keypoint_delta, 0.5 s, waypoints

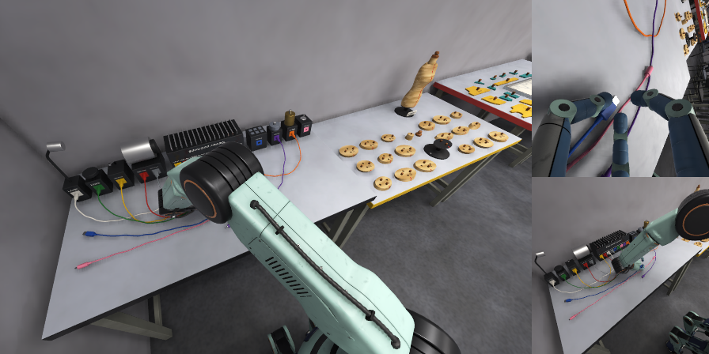R -104 644 463, 67 58 46, 73 -41 -55, 25, tips 0 -19 147, 20 11 147, -16 10 147. Base. Camera 681, 0 75 67, 100 0 0

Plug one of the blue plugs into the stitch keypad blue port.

R497509496506498495498502498i500500500m500500500
